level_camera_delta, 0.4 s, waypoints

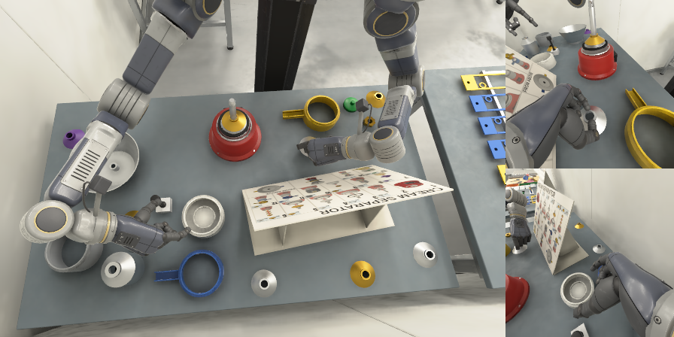R -173 631 97, 34 81 48, 76 7 -65, 58, tips 15 -5 125, 15 92 125, 6 43 74, -10 40 66, -21 39 59. L 194 747 342, -10 89 45, 97 0 23, 12, tips 17 -28 107, 18 -63 109, 7 -46 63, -10 -42 56, -22 -41 51. Base. Camera 791, 2 94 33, 100 -2 0

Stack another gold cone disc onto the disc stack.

R418543507493520503478t500518486i501488485m500501499r500500500l501500500 L466407507501502501488t500496498i501507497m500500500r500500500l500500500 B500500500
